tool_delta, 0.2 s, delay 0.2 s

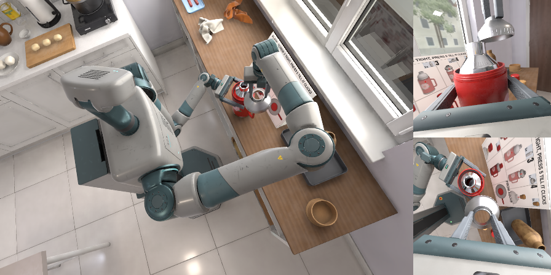R 104 829 470, 0 100 -1, 100 0 -8, 52. L 70 1007 562, 87 0 -49, -49 0 -87, 118. Base. Camera 1174, -14 94 32, 99 15 0

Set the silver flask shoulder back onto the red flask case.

R573453498500500492490 L500500500500500500490 B500500500
